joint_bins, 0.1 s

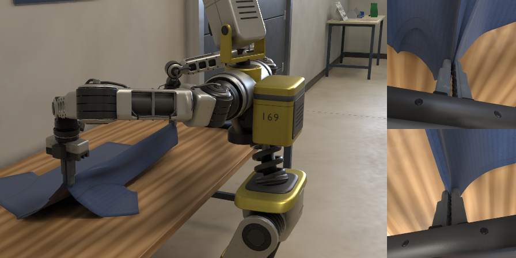R joints 103 67 -111 105 -89 78 -51, 429 -337 928, 5 0 -100, 100 -3 5, 3. L joints 108 58 -118 103 -85 73 -49, 448 292 928, 5 0 -100, -100 3 -5, 5. Torso joints 407. Base. Camera -386 1328 1457, 38 -88 -29, -92 -40 -1

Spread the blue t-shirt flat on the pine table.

128 128 128 128 128 128 128 0 128 128 128 128 128 128 128 8 128 128 128 128
